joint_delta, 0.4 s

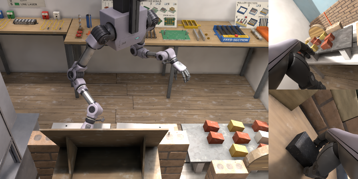R joints -23 29 92 -23 -58 58, 296 -564 22, -20 -35 -92, 77 -64 8, 53, tips 15 13 125, 24 81 125, 5 81 125, -14 80 122, -34 76 109. L joints -27 -1 138 0 -53 -1, 372 269 192, 34 0 -94, -94 0 -34, 85, tips 15 3 125, 25 -97 126, 5 -97 126, -15 -97 122, -38 -94 107. Torso joints 458. Base. Camera 1251 -1014 1297, -57 52 -63, 65 76 3

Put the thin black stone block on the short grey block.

R494511531515475494482t504537490i498478496m500486497r500496499l501496500 L501498500500499498499t500500500m500500500r500500500l500498500 B500500500
